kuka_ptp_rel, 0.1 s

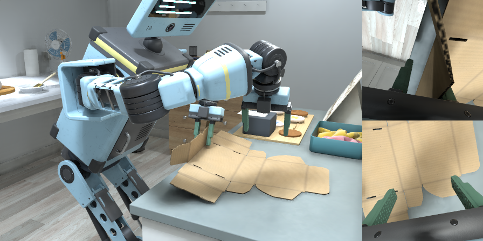R joints 126 36 -78 82 106 -92 -45, 576 -158 168, -3 33 -94, 100 8 0, 95. L joints 119 21 -88 128 -96 73 22, 338 -30 55, 1 -34 -94, 100 8 -2, 34. Torso joints 355. Base. Camera 780 -1100 447, -42 87 -27, 90 44 1

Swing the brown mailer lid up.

R: PTP_REL {A1 -0.23, A2 -1.08, A3 -0.08, A4 -1.71, A5 -0.39, A6 0.11, A7 -0.75}
L: PTP_REL {A1 0.72, A2 0.29, A3 0.92, A4 0.18, A5 1.29, A6 0.53, A7 -0.12}
L: GRIP(36.7)
